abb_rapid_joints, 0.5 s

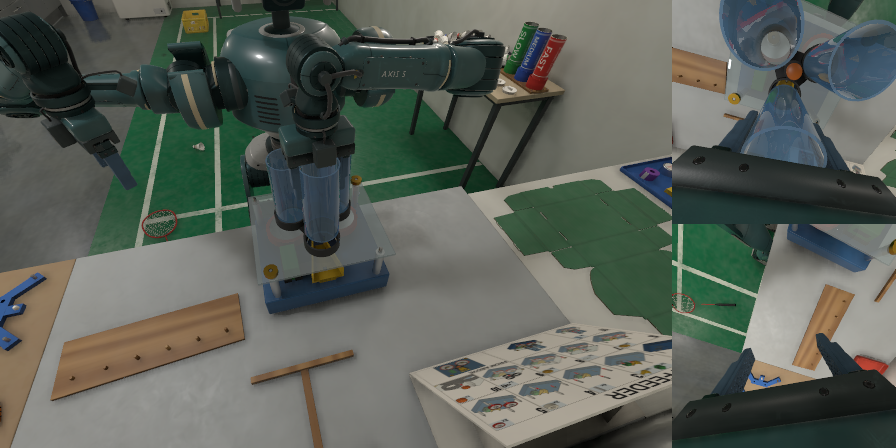R joints 167 85 -131 126 -62 115 101, 272 -359 336, 0 0 -100, 83 56 0, 86. L joints 110 14 -84 94 110 -99 -92, 394 -6 321, 0 0 -100, -9 100 0, 71. Torso joints 355. Base. Camera 797 -90 693, -63 18 -76, 26 96 1
T_ROB_R: MoveAbsJ [167.1,85.1,-130.7,126.3,-62.4,115.3,101.2], vmax, fine, tool0;
T_ROB_R: g_MoveTo 86.2;
T_ROB_L: MoveAbsJ [110.0,13.9,-84.2,93.8,110.1,-99.0,-92.4], vmax, fine, tool0;
T_ROB_L: g_MoveTo 70.9;
Set_torso [355.0];
Set_base [0.0,0.0,0.0];

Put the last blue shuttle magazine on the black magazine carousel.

T_ROB_R: MoveAbsJ [167.1,85.1,-130.6,126.3,-62.4,115.3,101.2], vmax, fine, tool0;
T_ROB_L: MoveAbsJ [109.0,13.8,-84.6,94.6,109.3,-98.0,-91.8], vmax, fine, tool0;
T_ROB_L: g_MoveTo 65.0;
Set_base [-0.1,0.0,0.0];
